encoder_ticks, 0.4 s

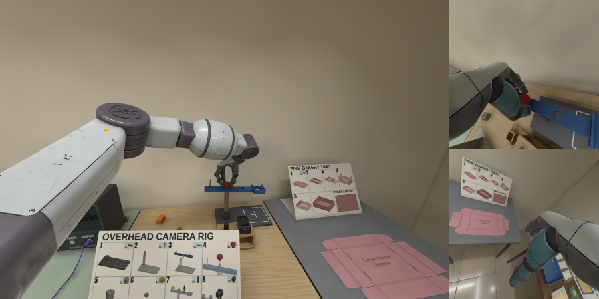R joints 34 94 15 101 91 -75 13, 619 -607 1245, 0 0 -100, 100 0 0, 119, tips 21 -13 152, 30 130 154, 6 130 155. L joints 136 33 -122 79 78 -93 119, 868 321 1052, -2 2 -100, -22 -98 -1, 31, tips 22 -32 153, 30 -83 155, 6 -84 154. Torso joints 452. Base. Head 25 17. Camera 215 38 1454, 87 40 -30, 42 -91 0
2434,3117,2217,3201,3081,1191,2194,119,21,-13,152,30,130,154,6,130,155,3600,2421,656,2943,2941,994,3398,31,22,-32,153,30,-83,155,6,-84,154,452,0,0,2048,2327,2245

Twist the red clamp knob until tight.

2435,3123,2220,3200,3086,1191,2193,119,21,-13,152,30,130,154,6,130,155,3644,2556,654,3092,2833,1285,2993,16,22,-45,150,30,-73,153,6,-80,153,448,0,0,2048,2327,2245
